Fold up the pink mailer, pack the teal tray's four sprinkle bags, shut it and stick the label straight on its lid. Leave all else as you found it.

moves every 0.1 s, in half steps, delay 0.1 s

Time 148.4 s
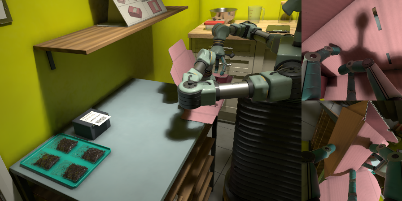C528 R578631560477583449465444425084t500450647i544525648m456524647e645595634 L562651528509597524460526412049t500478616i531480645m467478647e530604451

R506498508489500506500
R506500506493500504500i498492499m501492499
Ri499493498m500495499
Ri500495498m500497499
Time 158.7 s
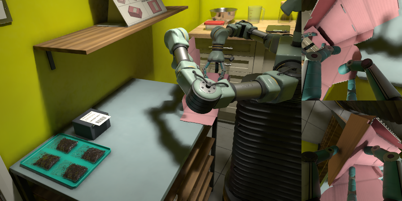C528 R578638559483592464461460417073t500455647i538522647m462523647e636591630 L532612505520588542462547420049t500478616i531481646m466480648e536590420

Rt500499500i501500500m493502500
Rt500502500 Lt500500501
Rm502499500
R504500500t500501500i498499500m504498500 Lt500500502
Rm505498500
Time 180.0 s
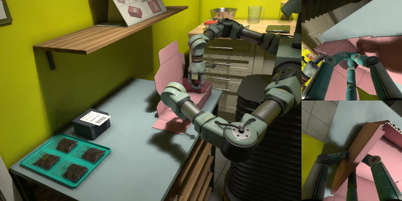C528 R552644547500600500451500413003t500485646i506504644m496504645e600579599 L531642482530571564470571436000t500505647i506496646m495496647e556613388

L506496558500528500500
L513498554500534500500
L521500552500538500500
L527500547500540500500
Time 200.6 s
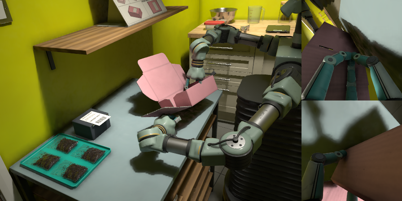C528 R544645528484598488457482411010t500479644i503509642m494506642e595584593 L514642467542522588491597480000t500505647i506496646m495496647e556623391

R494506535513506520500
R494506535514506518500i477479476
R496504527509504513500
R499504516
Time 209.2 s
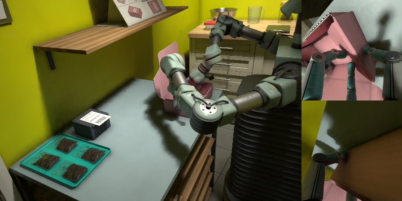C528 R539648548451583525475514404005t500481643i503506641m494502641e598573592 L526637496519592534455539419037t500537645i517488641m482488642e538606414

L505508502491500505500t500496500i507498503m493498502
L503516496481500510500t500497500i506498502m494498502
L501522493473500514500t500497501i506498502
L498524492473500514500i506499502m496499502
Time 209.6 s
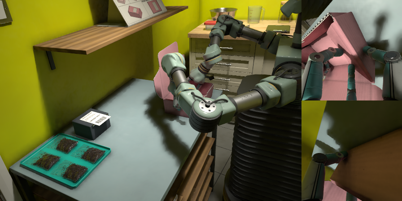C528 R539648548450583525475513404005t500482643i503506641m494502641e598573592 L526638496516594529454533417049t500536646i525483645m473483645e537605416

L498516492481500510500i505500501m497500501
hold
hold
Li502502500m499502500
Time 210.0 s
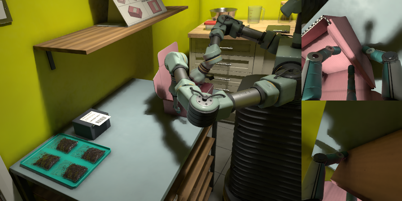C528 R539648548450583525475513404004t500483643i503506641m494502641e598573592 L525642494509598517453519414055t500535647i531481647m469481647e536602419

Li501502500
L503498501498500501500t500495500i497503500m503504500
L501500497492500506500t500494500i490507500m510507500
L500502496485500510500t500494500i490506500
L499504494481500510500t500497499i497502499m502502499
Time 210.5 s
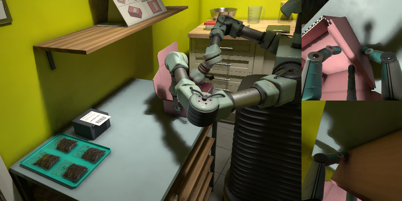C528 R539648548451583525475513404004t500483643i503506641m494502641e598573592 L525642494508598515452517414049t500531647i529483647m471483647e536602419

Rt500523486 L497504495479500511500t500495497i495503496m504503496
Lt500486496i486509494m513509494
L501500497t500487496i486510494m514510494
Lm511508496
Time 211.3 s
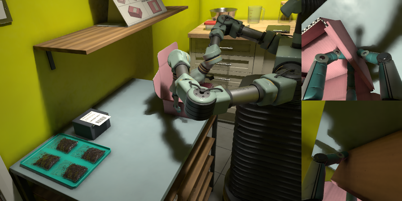C528 R539648548451583525475514404004t500483643i503505641m494502641e598573592 L524643492502600503452504412021t500521645i514489643m486489643e534598423

L502498499493500504500t500490497i495506498m505506498
Ri478485478
Lt500491497i496504498
Lt500491497i495504498m504504498
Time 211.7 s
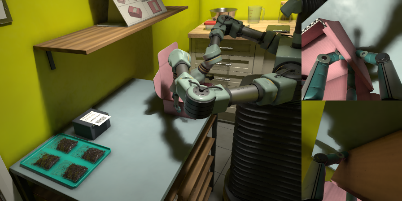C528 R539648548451583525475514404003t500483643i503505641m494502641e598573592 L524643492500600500452500412014t500518645i511492643m489492642e534597424

Lt500490497m504504498
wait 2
Lt500491496i497504498
hold
Ri477485478
Rt500521488i479486481m523488481
Rt500515492i485489487m517492487
Rt500511495i490492492m513494492
R503502501t500508496i493494494m509496494
R503506501t500507497i495495495m507498496
R503512501t500505498i496496497m505499498
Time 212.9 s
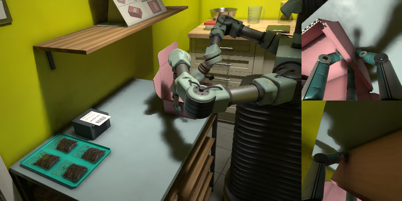C528 R539648548451583525475514404005t500483643i504506641m494502641e598573592 L524643492500600500452500412012t500517646i510492643m490492642e534597424

R503516501i498496498m504499498
Rt500504499i499496499m503500499
R503512501t500504499i500496499
Rt500504499m503501500
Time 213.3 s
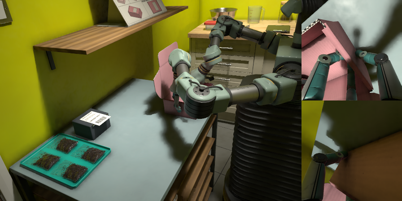C528 R539649548451583525474513404006t500482644i505506641m493502641e598574592 L524643492500600500452500412012t500517646i510492643m490492642e534597424

Rt500505498i499497499m504500499
Ri499497500m504500499
R504510503i500497500
R504516503
R504524503
hold
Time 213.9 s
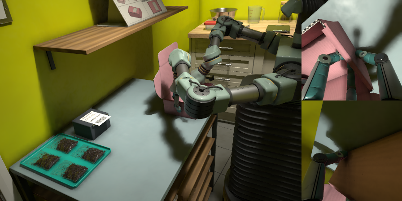C528 R539650548451584525474513404006t500481644i504505642m492502642e598575592 L524643492500600500452500412012t500517646i510492643m490492642e534597424

R503524505t500505499
hold
hold
hold
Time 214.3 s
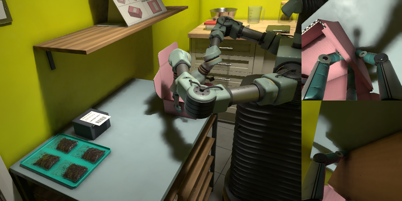C528 R540650547452584524474513404006t500481645i502504640m491501643e598575592 L524643491500600500452500412012t500517646i509492643m490492642e534597424

R499504507505498509500
R498490505507498514500
R500488504510498519500
R501490502511498521500t500506498i499497500m506500498 L503496501
R503494501509498518500i498497499 Lt500490496i496505497m505505498
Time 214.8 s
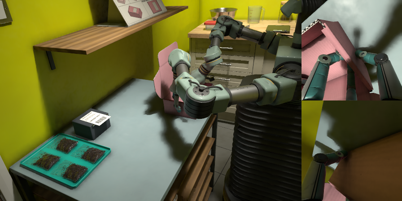C528 R539649548448581527474514405007t500481645i505505642m492502643e597574591 L524643492500600500452500412012t500517646i509492643m490492642e534597424

Rt500507497
Rm505499498
hold
R503500501
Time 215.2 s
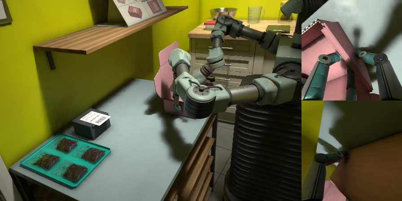C528 R539648548444577530472516405007t500481646i505505643m493502643e597573590 L524643492500600500452500412011t500516646i509492643m491492643e534597424

R503500501m505499498
R503502501503498510500
R504506500506498515500
R504510500508496519500t500508497i497497498
R504512500508496519500e490502481
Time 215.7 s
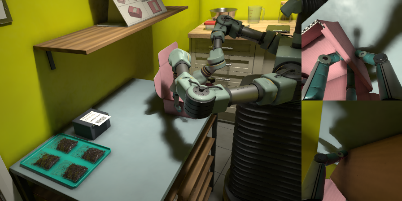C528 R539648548442575531471517406006t500481646i505504643m493502643e596573589 L524643492500600500452500412011t500516646i509492643m491492643e534597424

Rm505499498
R504514500
hold
hold
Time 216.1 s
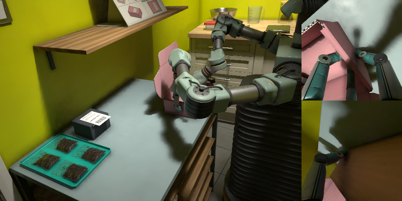C528 R539648548441574531471517406006t500480646i505504643m493501643e596572588 L524643492500600500452500412010t500516646i509492643m492492643e534597424

R504516500509496518500
R505522502511496521500
R505526502512498523500e480524479
R505528502512498523500
Li496504498
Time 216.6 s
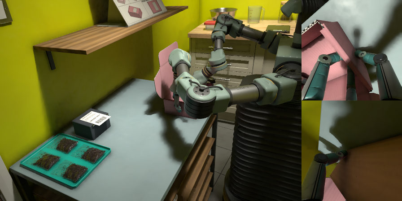C528 R539648548439573531472517406006t500480646i506504643m494501643e596572588 L524643491500600500452500412009t500516646i509493642m492493642e534597424

R508532503i496497498 Lm502503498
Li497503499
hold
hold
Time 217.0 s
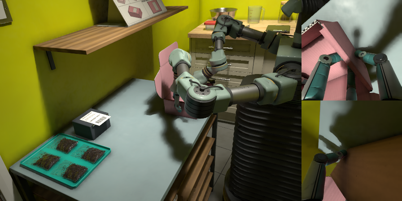C528 R538648548437572531472516405007t500479647i506503643m494501643e596573588 L525643491500600500452500412008t500516646i508493642m492493642e534597424

R510520506508502507500
R510510506503502496500
R507500505496500488500
R502492504491498487500 Lt500490496i496504498m504504498
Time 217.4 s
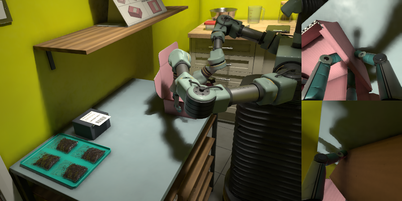C528 R539649548443576531472517406006t500480646i504504643m493501643e596573589 L524643491500600500452500412007t500515645i508493642m492493642e534597424

R501490502490496489500
hold
hold
R503496496
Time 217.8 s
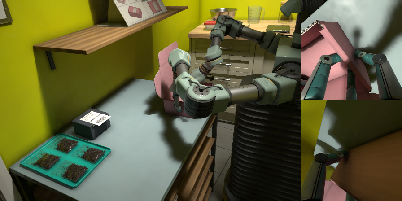C528 R539648548448581527474514405006t500481646i505504643m493502643e598574592 L524643492500600500452500412006t500514646i507493643m493493643e534597424

hold
R504496498501500502500t500506498i498498498m504499498
Rt500502499i499499499m501500499
Rt500499500i501500500m499500500
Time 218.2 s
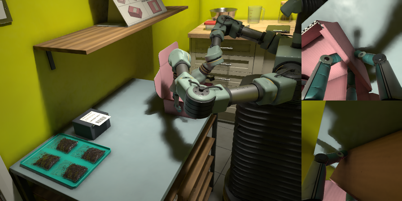C528 R539648548447581527474515405007t500480646i505505643m493502643e598574592 L524643492500600500452500412006t500514646i507493643m493493643e534597424

Rt500498500i502501500m498501500
Rt500497499i503502500m497502500
Rt500497499i504502500m497503500
Rt500489500i518509503m486510502
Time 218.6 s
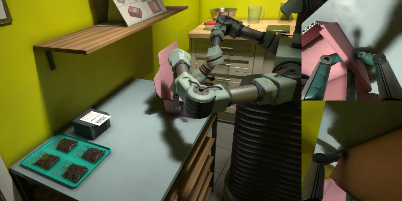C528 R539648548447580527474515405013t500476646i507507643m490503643e598574591 L524643492500600500452500412006t500514646i507493643m493493643e534597424

Rt500488500i522510503m485510502
Rt500493500i523509502m488508502 Lt500490496i495505497m505505498
Rt500502500i522508502m492505502
Ri521508503m491505502
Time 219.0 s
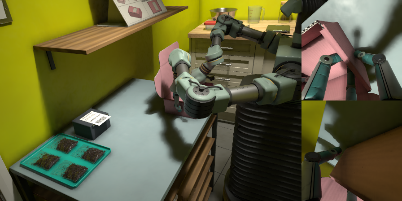C528 R539647548447580527474514405037t500466646i519513643m481512644e598573591 L524643492500600500452500412006t500514646i507493643m493493643e534597424

Ri521507504m490504503
Ri521507505m489504503
Rt500501500i522507505m488504503
Ri523507505m487504503
Ri524507506m486504504
Ri525508506m485504504 Lt500490495m505505496
Ri526508506m484504504
Ri527508506m483504504
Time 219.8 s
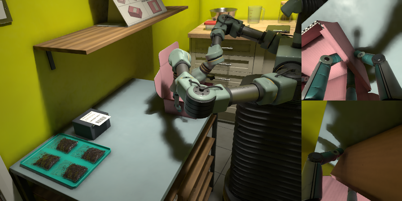C528 R539646548446580527474514404039t500470646i521514644m479515645e598573592 L524643492500600500452500412006t500513646i507493643m493493643e534597424

Ri528508505
R502510504499502498500i529509505m482504503
R503506501495506496500i530509504m481503503
R504500500490510494500i531509504
R507490496484518491500i532510504m480503503
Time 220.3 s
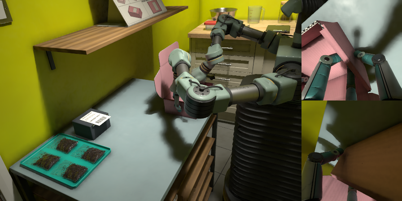C528 R540646547448581526473513405040t500470646i523514646m477516646e598573592 L524643492500600500452500412006t500513646i507493643m493493643e534597424

R511480492478524489500m481502503
R517472489475528486500m482501502
R523464488475526486500i519508501
R527456486474522484500i509503500m492500501
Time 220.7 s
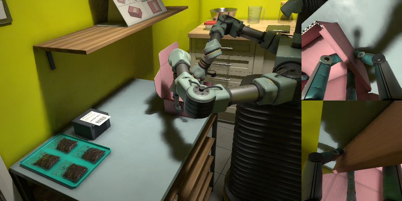C528 R542642545457588521461503408065t500470646i546521650m463517649e599573593 L524643492500600500452500412006t500513646i507492643m493492643e534597424

R530444484474516480500i498498499m501499500
R533434480474508476500i492495499m512498498
R534430480475502475500t500503500i510510497m510500497
R538436473475498479500t500506498i502507498m513497496
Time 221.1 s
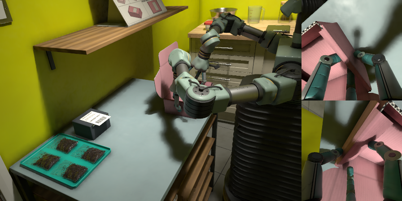C528 R548631541472596508452493412064t500470647i548523649m467516647e602570596 L524643492500600500452500412006t500513646i507493643m493492643e534597424

R539448471477500487500t500512497i495502499m513495496
R527466479485500492500
R515484490t500509498i492496500m507497498
Rt500509498i493496499m505497499
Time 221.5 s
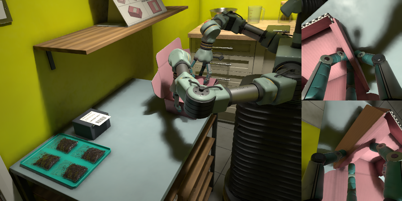C528 R553625537479598498452487413049t500478645i544526648m479512643e604569598 L524643492500600500452500412006t500514646i507494643m494492643e534597424

Rt500509498i494496499m505497499 Lm503506498
R502498499t500510498i495496499m505497500
Rt500510498i496496499m504498500
Rt500507499i500499500m500500501
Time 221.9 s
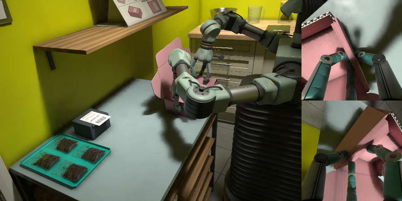C528 R553624537479598498451487413037t500482646i538523647m485509643e604569598 L524643491500600500452500412006t500515647i507494643m494493643e534597424

Rt500505499i504501500m497502501
Rt500503499i506502500m495503502
Rt500502499i506503500m495503502
R500502500
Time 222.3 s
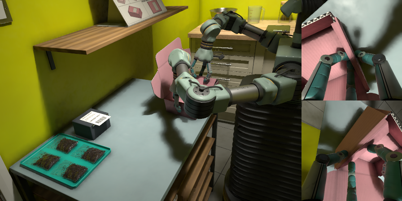C528 R553624537479598498452487413043t500482647i542524647m482511645e604569598 L524643491500600500452500412006t500515647i507494643m494493643e534597424

R498512505490498494500t500493501i504502500m491505502
R499524514480496488500t500474502i507504500m478512503 Lt500488494i495504497m502505498
R493532517482496487500t500461500i509505500m470517501
R491532516t500465498m475515500
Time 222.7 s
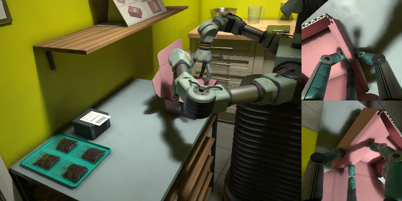C528 R553628539485598489452483414082t500456649i550529647m461522648e604575601 L524643492500600500452500412006t500514646i507494643m494492643e534597424

R492526506t500476496m485509498
R496518500t500488497
Rt500497499 Lt500490495i496507496m503507497
hold
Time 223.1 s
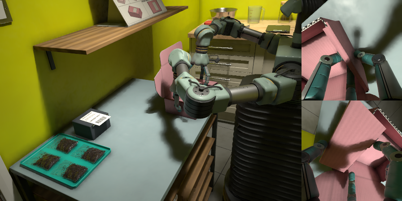C528 R551632539486598488452483414111t500432645i553531647m447531647e603577602 L524643492500600500452500412006t500513646i507493643m494492643e534597424

Rt500503501
Rt500504501
R503498501t500505501
Rt500505501
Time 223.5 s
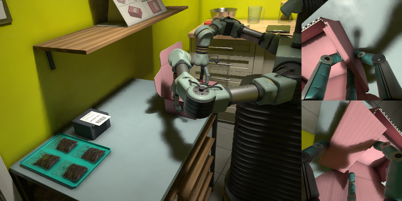C528 R551632539486598488452483414110t500434646i553531647m446531646e603577602 L524643492500600500452500412006t500513646i507493643m494492643e534597424

Rt500505501
hold
R503498501498500501500t500502500i498499500m503498500
R503484501t500501500i496497500m505497500
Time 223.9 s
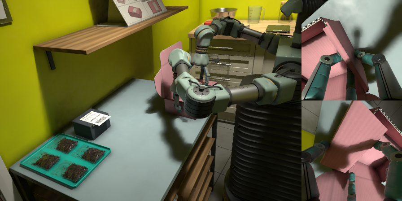C528 R551632540486598488452483414109t500436646i553531647m447531646e603577602 L524643492500600500452500412006t500513646i507493643m494492643e534597424

R503468501m505497500
R503450501i496497500m505497500
R504442498499500503500i496497500m504497500
R509448486496502509500i496498500
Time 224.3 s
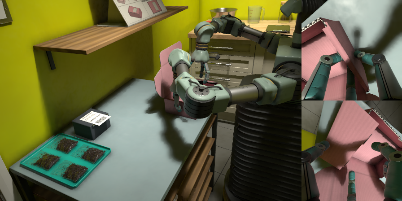C528 R551626540486598488452482414100t500437646i549528647m452527646e604575601 L524643492500600500452500412006t500513646i507493643m494492643e534597424

R515462469493504513500t500505500i496498500m505498500
R522474448491504516500t500504500i499499500m501500500
R527480427491504518500t500507500i499499500 L503498501500498500500
R530484412490504519500t500506500 L503498501500496500500
